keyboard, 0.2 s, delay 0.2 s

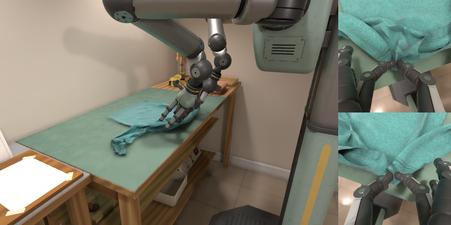R 132 331 949, -45 89 5, 10 0 100, 0, tips 0 -11 146, 23 78 145, 0 7 148, -23 77 145. L 43 329 787, -27 89 36, 79 0 61, 0, tips 0 11 146, 23 -81 144, 0 -4 147, -23 -87 141. Base. Camera 1207, 0 36 93, 100 1 0

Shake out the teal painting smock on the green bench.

R> d1 f2 s1 L> d1 f1 s1
